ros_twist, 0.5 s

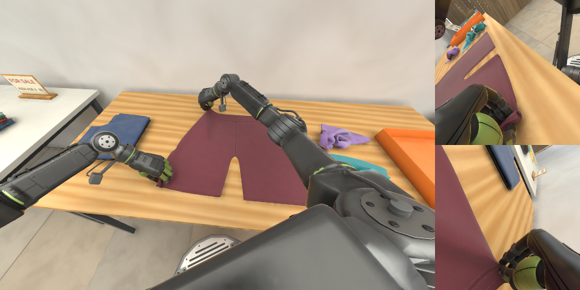R 711 -222 64, 39 -17 -90, 47 88 4, 0, tips 18 44 124, 21 58 127, 4 52 125, -12 47 122, -27 49 109. L 412 81 14, -1 -3 -100, 47 88 -3, 16, tips 16 -38 120, 21 -67 124, 4 -70 124, -12 -70 122, -27 -72 110. Base. Head -22 50. Camera 94 -29 529, 59 -24 -77, -38 -93 0

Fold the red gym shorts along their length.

right_twist: {linear: {x: 0.000, y: 0.000, z: 0.000}, angular: {x: 0.00, y: 0.00, z: 0.00}}
right_gripper: {position: 0.000}
right_thumb: {thumb_x: 0.000, thumb_y: 0.000, thumb_z: 0.000}
right_index: {index_x: 0.000, index_y: 0.000, index_z: 0.000}
right_middle: {middle_x: 0.000, middle_y: 0.000, middle_z: 0.000}
right_ring: {ring_x: 0.000, ring_y: 0.000, ring_z: 0.000}
right_little: {little_x: 0.000, little_y: 0.000, little_z: 0.000}
left_twist: {linear: {x: -0.006, y: -0.011, z: -0.001}, angular: {x: -0.05, y: 0.03, z: 0.00}}
left_gripper: {position: 0.000}
left_thumb: {thumb_x: 0.002, thumb_y: -0.005, thumb_z: 0.001}
left_index: {index_x: 0.001, index_y: 0.011, index_z: -0.002}
left_middle: {middle_x: 0.000, middle_y: 0.014, middle_z: 0.000}
left_ring: {ring_x: 0.000, ring_y: 0.013, ring_z: 0.000}
left_little: {little_x: 0.000, little_y: 0.016, little_z: 0.000}
cmd_vel: {linear: {x: 0.000, y: 0.000}, angular: {z: 0.000}}
head: {pan: 0.00, tilt: 0.00}
